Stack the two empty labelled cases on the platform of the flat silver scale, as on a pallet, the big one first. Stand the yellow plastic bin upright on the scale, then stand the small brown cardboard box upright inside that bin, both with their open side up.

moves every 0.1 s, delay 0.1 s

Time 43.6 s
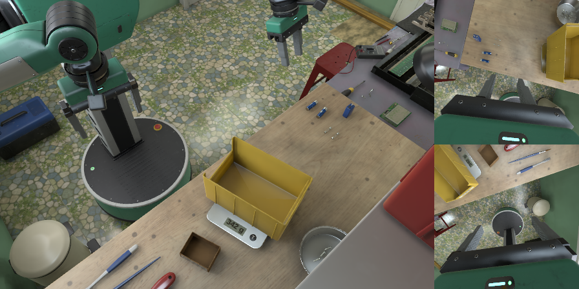C556 R444631356500600501415500448110e355600338 L549651425525594476430500429049e543625528

R521512479500512500500
R523513478500513499500
R523515477499514499500
R524516477499514499500
R524519476500514500500
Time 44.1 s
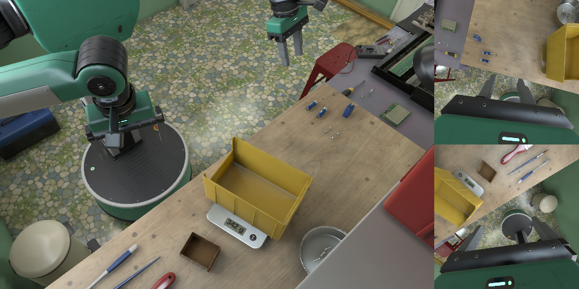C556 R456638344500600500405500469110e364600339 L549651425525594476430500429049e543625528

R525521475500515500500
R525522476499515499500
R525524476499515499500
R523527477499515499500
R522529478500515499500
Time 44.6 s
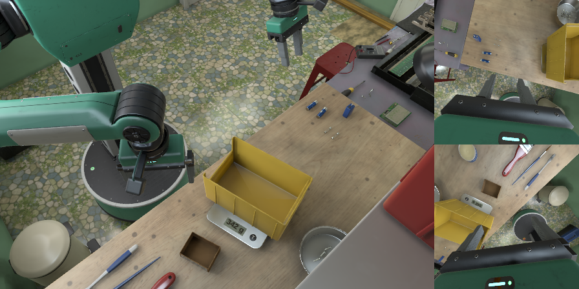C556 R470650331499600500400499496110e376606341 L549651425525594476430500429049e543625528

R519530479500515500500
R517532481499515500500
R515533484499515499500
R514533486499514499500
R512532488499514499500
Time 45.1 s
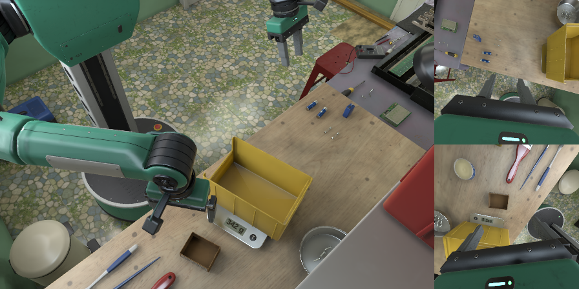C556 R480667320500600500403500523110e388614344 L549651425525594476430500429049e542625528

R510531490500513499500
R507531492500512500500
R505532494500511500500
R503529495499509499500
R501526497499507499500
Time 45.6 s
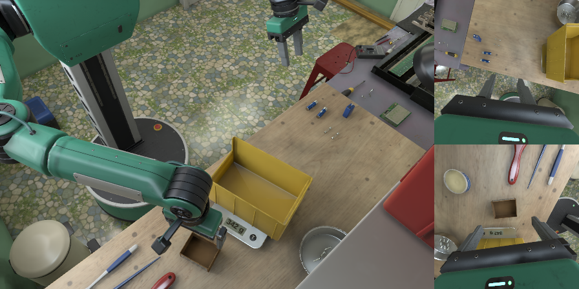C556 R485684315500600500410499544110e396623347 L549651425525594476430500429049e542625528

R500522498
R499519499500501500500
R499515499
R499512500
R498507500
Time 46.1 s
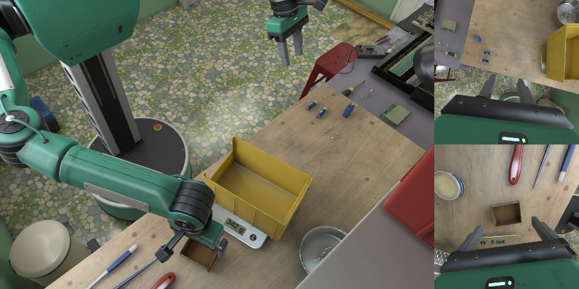C556 R485695314500600500412500548110e399629349 L549651425525594476430500429049e542625528

hold
hold
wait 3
R498498501
R497498501
R497498501
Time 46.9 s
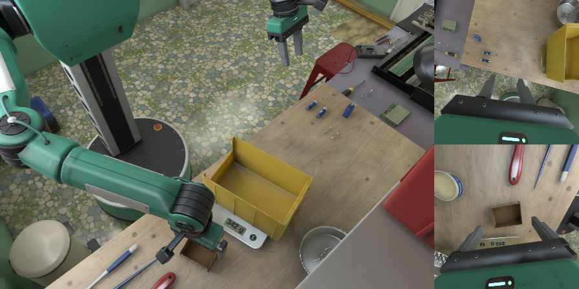C556 R485696314500600500412500548110e399630349 L549651425525594476430500429049e542625528

hold
hold
R498503500
R498507500
R498513501
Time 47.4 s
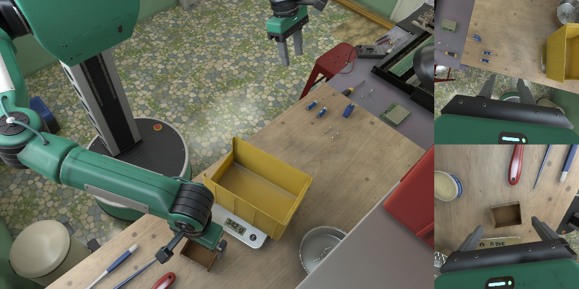C556 R485697314500600500412500548110e398631349 L549651425525594476430500429049e542625528

R499516501
R499519501
R499520500
R498520500
R497518500
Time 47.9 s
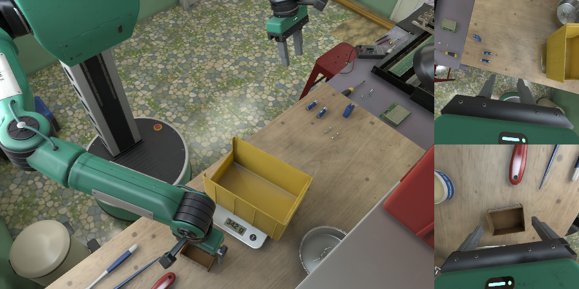C556 R485707314500600500412500548110e400635350 L549651425525594476430500429049e542625528

R498513500
R498509500
R498504501
hold
hold
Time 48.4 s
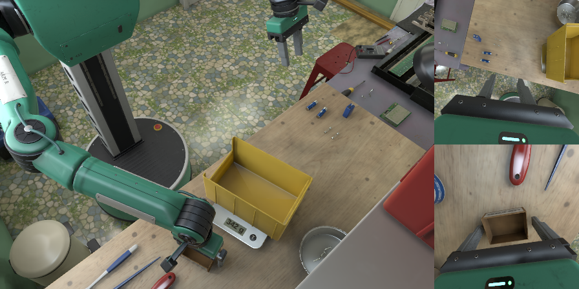C556 R485713314500600500412500548110e401639351 L549651425525594476430500429049e542625528

R498499500500500500497
hold
R498499501500500500497
hold
R498498501500500500497
hold
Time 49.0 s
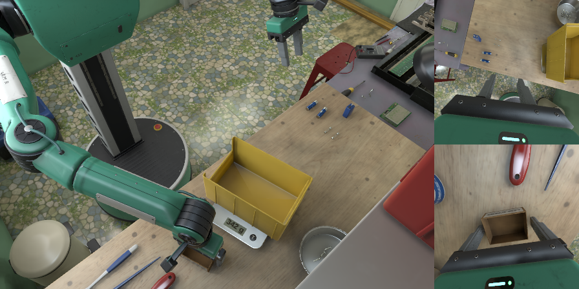C556 R485713314500600500412500548104e401639351 L549651425525594476430500429049e542625528

R498499500500500499497
R498499500
R498499500500500500497
hold
R499499501500500500497
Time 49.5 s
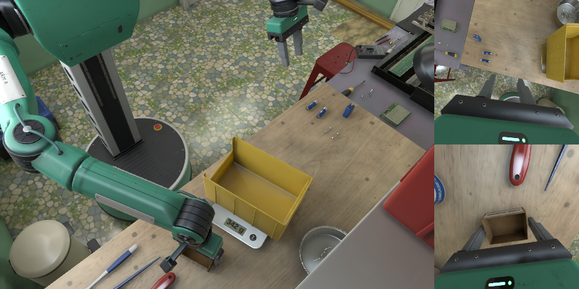C556 R485712314500600500412500548095e400639351 L549651425525594476430500429049e542625528

R498499501
R498499501500500500497
hold
R498499501500500500497
hold
